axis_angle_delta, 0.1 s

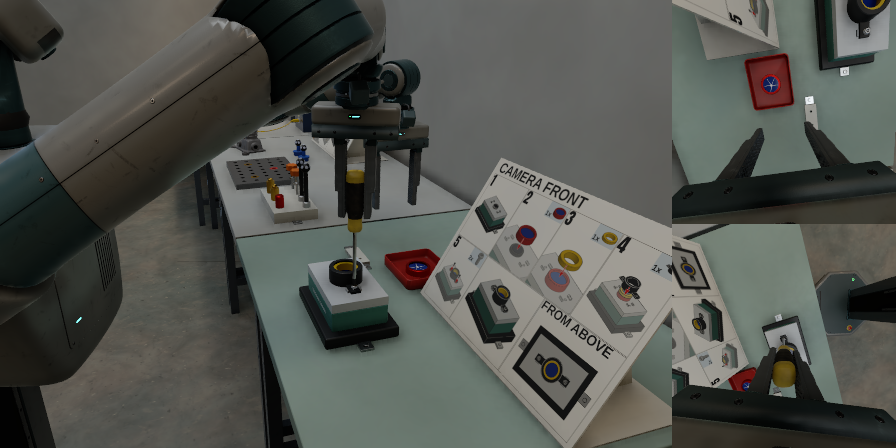R 509 112 225, -1 0 -100, -98 19 1, 29. L 616 396 137, 0 0 -100, -97 -26 0, 75. Base. Camera 449 -659 511, 3 93 -37, 100 -4 -1

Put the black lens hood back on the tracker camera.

right position: 0.0 0.0 -0.3; rotation: -0.01 -0.01 -1.00 38.5; gripper: 2.0
left position: 0.0 0.0 0.0; rotation: 0.47 0.81 -0.36 0.1
base: 0.0 0.0 0.0
